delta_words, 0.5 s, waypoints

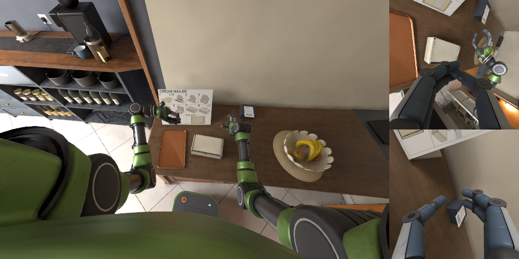R 250 792 551, -1 44 90, 19 -88 44, 30, tips 0 -24 146, 12 23 146, -12 23 147. L -97 658 456, 70 71 4, 71 -70 4, 0, tips 0 -1 141, 12 2 144, -12 3 143. Base. Camera 970, 0 86 51, 100 0 0

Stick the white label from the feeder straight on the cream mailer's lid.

R right 206 up 33 away 46 tipaway 16 cw 4 tipright 12 open 1t500499500i500500500m500500500 L right 1t500483489i500514492m500514492 B500500500
